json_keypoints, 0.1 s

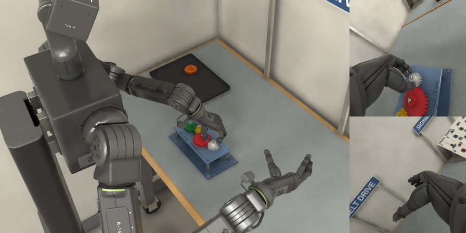R 442 -366 384, 63 78 2, 77 -63 -7, 81, tips 13 -10 103, 18 89 104, 3 89 105, -11 90 102, -24 88 86. L 446 3 96, 0 -1 -100, -81 59 -1, 22, tips 12 -22 104, 20 -58 105, 5 -56 105, -8 -35 47, -18 -35 43. Base. Camera -86 -937 1275, 28 66 -70, 88 -46 -8
{"right": {"points": [366.0, -459.3, 382.5, 402.7, -334.6, 387.8, 480.7, -397.8, 380.8], "thumb": [12.5, -10.3, 103.3], "index": [17.8, 89.0, 104.3], "middle": [3.3, 89.5, 105.3], "ring": [-10.6, 89.9, 102.2], "little": [-23.6, 87.9, 85.8]}, "left": {"points": [445.3, 4.3, 215.7, 428.7, 15.8, 95.6, 462.7, -8.9, 95.9], "thumb": [12.4, -22.3, 104.3], "index": [20.3, -57.7, 105.1], "middle": [5.4, -56.0, 105.0], "ring": [-8.1, -34.7, 47.1], "little": [-18.3, -35.1, 43.1]}, "base": [0.0, 0.0, 0.000]}

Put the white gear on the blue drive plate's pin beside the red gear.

{"right": {"points": [365.9, -459.5, 382.5, 402.6, -334.8, 387.7, 480.5, -398.0, 380.8]}, "left": {"points": [431.9, 8.5, 248.6, 426.5, 24.1, 127.9, 460.5, -0.8, 130.5], "thumb": [12.4, -21.9, 104.4], "index": [20.3, -56.7, 105.1], "middle": [5.4, -56.2, 105.0], "ring": [-8.1, -33.6, 52.1], "little": [-17.3, -33.1, 46.1]}, "base": [-0.1, 0.0, 0.000]}
